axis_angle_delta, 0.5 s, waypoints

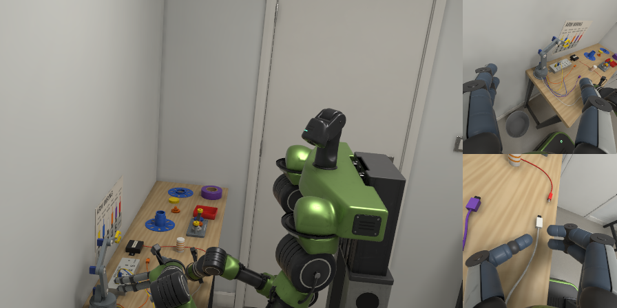R 378 -329 42, -3 -82 -57, -90 -23 37, 21, tips 0 -19 129, 12 19 131, -12 18 131. L 499 139 315, 67 -63 -39, -63 -76 14, 126, tips 0 75 145, 12 -74 147, -12 -74 147. Base. Camera 255 1310 1046, 3 -95 -30, -99 -6 9

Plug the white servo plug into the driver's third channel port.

right position: 0.1 -4.6 -2.8; rotation: -0.77 0.30 -0.56 0.2; gripper: 1.9; thumb: 0.0 0.2 0.0; index: 0.0 -0.2 -0.1; middle: 0.0 -0.2 0.0
left position: 0.0 -0.1 0.0; rotation: 0.01 0.26 0.97 0.3
base: 0.0 0.0 0.0
